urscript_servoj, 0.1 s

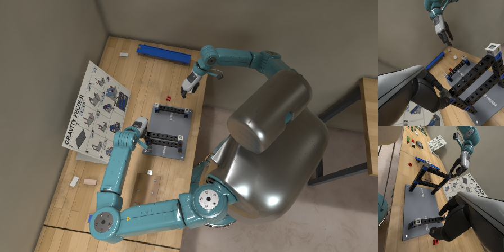R joints 39 42 -42 112 73 -73 -28, 410 -139 210, 0 0 -100, 25 97 0, 21, tips 15 22 125, 15 73 125, 6 43 74. L joints 78 54 -91 112 79 -42 -5, 439 143 226, 1 -3 -100, -47 88 -3, 7, tips 16 -31 124, 16 -61 125, 6 -45 62. Torso joints 384. Base. Camera 90 343 1282, 19 -31 -93, -78 -63 5
servoj([0.6856, 0.7412, -0.7380, 1.9553, 1.2695, -1.2751, -0.4814]) # right
rq_move(198) # right
set_thumb([0.015, 0.022, 0.125]) # right
set_index([0.015, 0.073, 0.125]) # right
set_middle([0.006, 0.043, 0.074]) # right
servoj([1.3629, 0.9466, -1.5821, 1.9585, 1.3827, -0.7409, -0.0787]) # left
rq_move(236) # left
set_thumb([0.016, -0.031, 0.124]) # left
set_index([0.016, -0.061, 0.125]) # left
set_middle([0.006, -0.045, 0.062]) # left
set_torso([0.384])
set_base([0.000, 0.000, 0.0000])

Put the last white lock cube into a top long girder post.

servoj([0.6865, 0.7404, -0.7383, 1.9542, 1.2696, -1.2756, -0.4815]) # right
rq_move(197) # right
set_thumb([0.016, 0.022, 0.125]) # right
servoj([1.3605, 0.9460, -1.5838, 1.9559, 1.3829, -0.7396, -0.0815]) # left
rq_move(238) # left
set_index([0.016, -0.062, 0.126]) # left
set_base([0.000, 0.000, 0.0001])
